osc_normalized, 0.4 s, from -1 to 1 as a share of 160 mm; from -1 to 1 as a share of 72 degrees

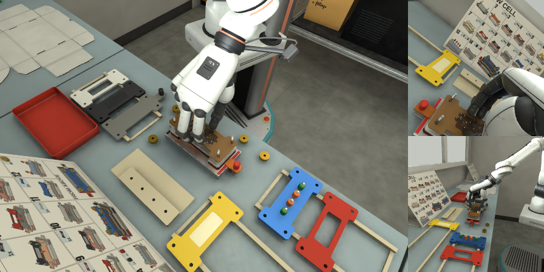R 436 462 87, 4 1 -100, 96 28 4, 31, tips 22 40 176, 33 89 177, 9 96 178, -14 60 80, -31 59 73. Base. Camera 632 753 561, -32 -48 -82, -85 53 2

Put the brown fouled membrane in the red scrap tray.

[0.000, 0.000, 0.152, 0.000, 0.000, 0.000, 0.77, 0.000, 0.000, 0.000, 0.000, 0.000, 0.000, 0.000, 0.000, 0.000, 0.000, 0.000, 0.000, 0.000, 0.000, 0.000, 0.000, 0.000, 0.000]
